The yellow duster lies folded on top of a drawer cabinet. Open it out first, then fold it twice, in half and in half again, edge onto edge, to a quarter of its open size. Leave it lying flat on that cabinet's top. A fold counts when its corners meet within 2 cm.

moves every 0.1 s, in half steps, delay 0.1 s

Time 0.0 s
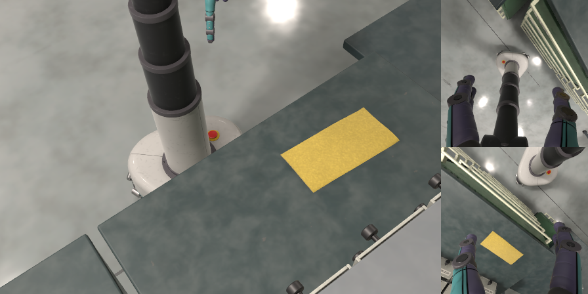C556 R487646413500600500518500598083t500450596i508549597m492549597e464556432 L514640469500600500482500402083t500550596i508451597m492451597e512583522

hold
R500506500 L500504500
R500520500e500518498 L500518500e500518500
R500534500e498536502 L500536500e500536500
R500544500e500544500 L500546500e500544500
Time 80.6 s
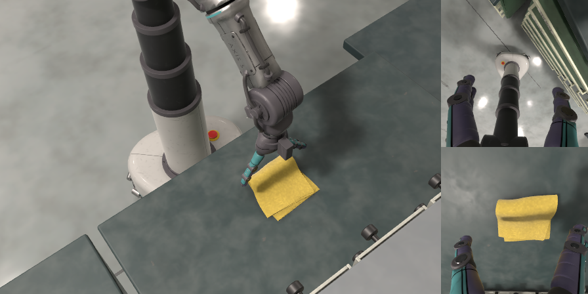C556 R508689361495600497581506559083t500445594i508564588m492568585e483610395 L514653469500600500482500402083t500550596i508451597m492451597e512596522

R524550475498496502500
R514546484498498502500
R507540493
R504522499
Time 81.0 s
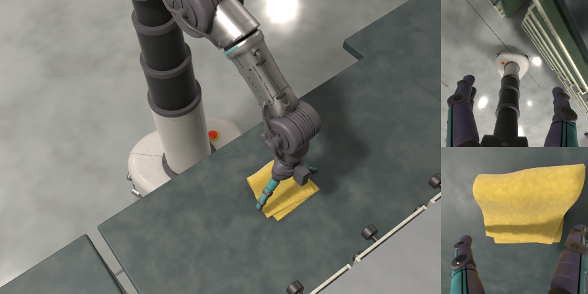C556 R511700358493600495580509560083t500445594i508565588m492568585e485624394 L514653469500600500482500402083t500550596i508451597m492451597e512596522

hold
hold
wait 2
R500502500500502500500i500504496m500501499
R500504500500506500500
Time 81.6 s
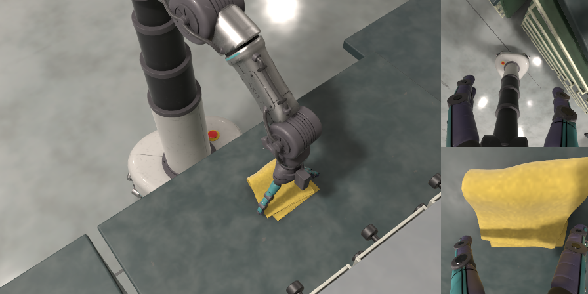C556 R512700357493600495580508560083t500445594i508565588m492568585e485626394 L514653469500600500482500402083t500550596i508451597m492451597e512596522

R498506500500508500500
R498508500500510500500
R498506500500508500500i500503497
R500506500500504500500
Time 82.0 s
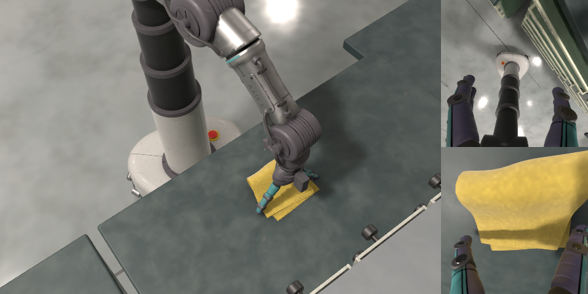C556 R512702357493600496584508554083t500445594i508566587m492568585e485627394 L514653469500600500482500402083t500550596i508451597m492451597e512596522

R500506500
R500504500
R500504500
R498504500
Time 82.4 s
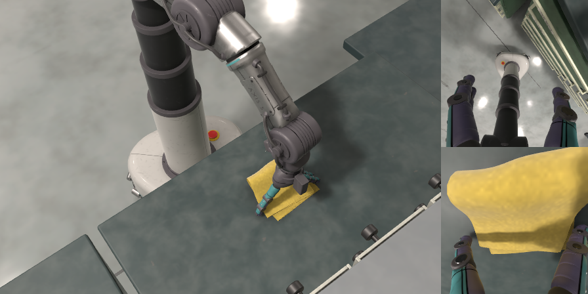C556 R512703357493600496584508553083t500445594i508566587m492568585e485629394 L514653469500600500482500402083t500550596i508451597m492451597e512596522

R498504500
hold
Ri500503497
Ri500502498
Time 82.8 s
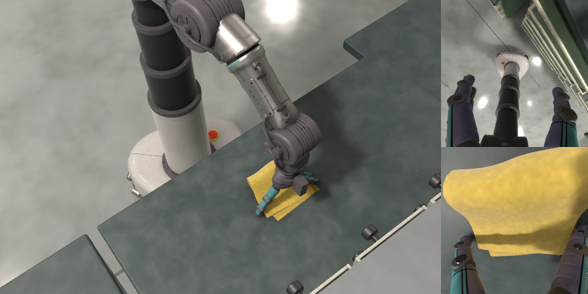C556 R511704357493600496584508553083t500450595i508567586m492568585e485630394 L514653469500600500482500402083t500550596i508451597m492451597e512596522

hold
Rt500505502
Rt500506501
hold
Rt500502499
Rt500499498
Rt500501499
Rt500506501
Rt500509502
hold
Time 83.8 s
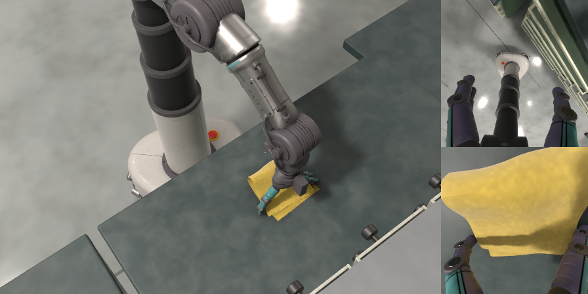C556 R511704357493600496584508553083t500454594i508567586m492568585e485630394 L514653469500600500482500402083t500550596i508451597m492451597e512596522

Rt500509501
Rt500510501i500503497
Rt500511501i500502498
Rt500512501
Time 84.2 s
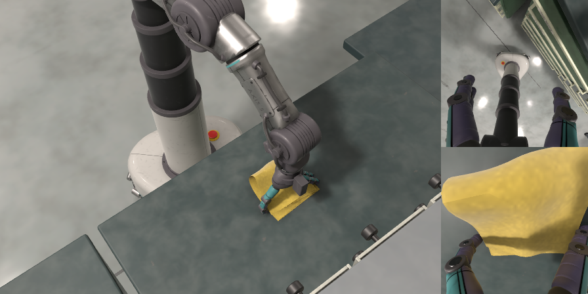C556 R511704357492600495584509553083t500459595i508568585m492568585e485629394 L514653469500600500482500402083t500550596i508451597m492451597e512596522

Rt500509500
hold
hold
hold
R500494502t500505501
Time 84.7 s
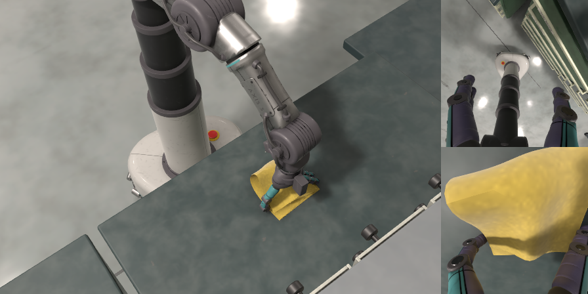C556 R511704357492600495584509553083t500464594i508568585m492568585e485629394 L514653469500600500482500402083t500550596i508451597m492451597e512596522

R500484502i500501499
R498474502500500500500
R496466501
R493460507
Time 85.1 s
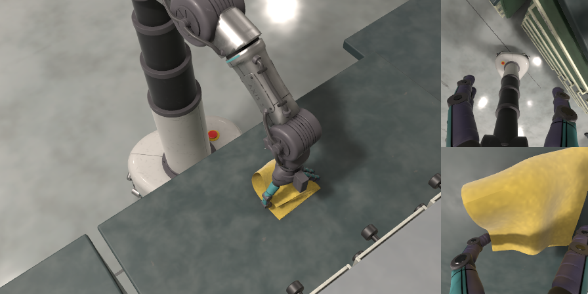C556 R511699357492600495584509553083t500469595i508568585m492568585e485623394 L514653469500600500482500402083t500550596i508451597m492451597e512596522

R493472507
R497488504
hold
hold
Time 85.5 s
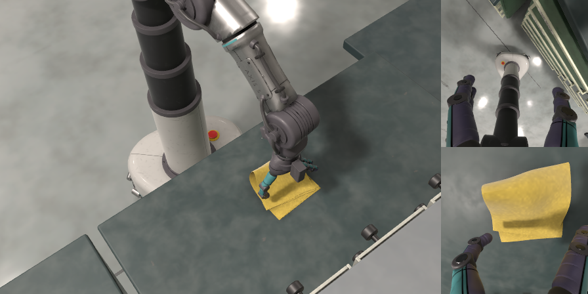C556 R510695358493600495584509553083t500469595i508568585m492568585e485619394 L514653469500600500482500402083t500550596i508451597m492451597e512596522

hold
hold
hold
hold
R498476500t500497500i500493505m500493505
